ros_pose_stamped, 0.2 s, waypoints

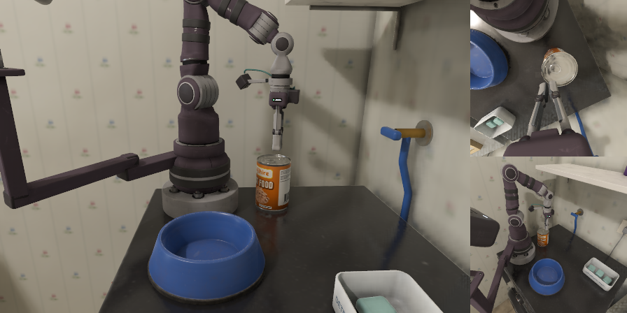R 142 88 156, 0 0 -100, -42 91 0, 3. Camera 496 -443 321, -63 71 -30, 75 66 1
pose: {position: {x: 0.1415, y: 0.0878, z: 0.1558}, orientation: {x: 0.212, y: -0.977, z: -0.001, w: 0.001}}
gripper: {position: 0.0034}

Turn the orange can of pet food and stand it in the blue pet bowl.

pose: {position: {x: 0.1353, y: 0.0929, z: 0.1538}, orientation: {x: 0.213, y: -0.977, z: -0.001, w: 0.001}}
gripper: {position: 0.0433}
